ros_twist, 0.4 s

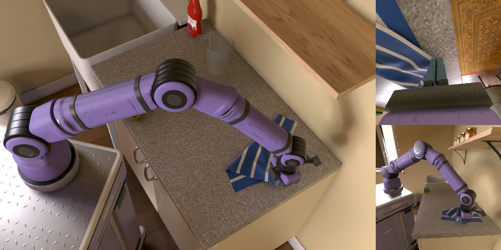R 379 -820 43, 0 0 -100, -80 -60 0, 1. Camera -277 -677 1239, 55 14 -82, 24 -97 -1

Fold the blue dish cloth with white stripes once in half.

twist: {linear: {x: -0.073, y: 0.126, z: 0.009}, angular: {x: 0.00, y: 0.00, z: -0.73}}
gripper: {position: 0.000}
